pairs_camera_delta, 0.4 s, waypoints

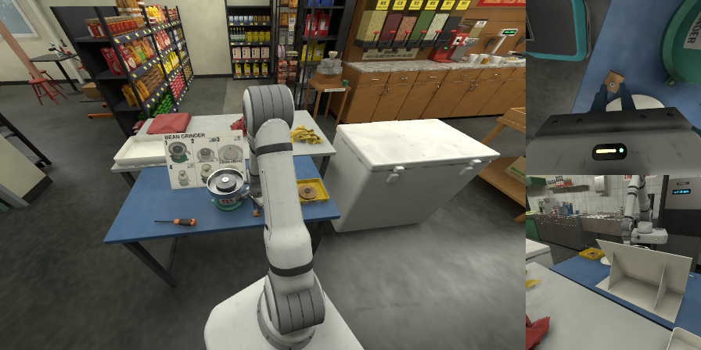R -25 164 875, 0 73 69, -62 -54 57, 22. Camera 1558, 0 -73 -68

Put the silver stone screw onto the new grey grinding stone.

position x=-2 y=+15 z=+7
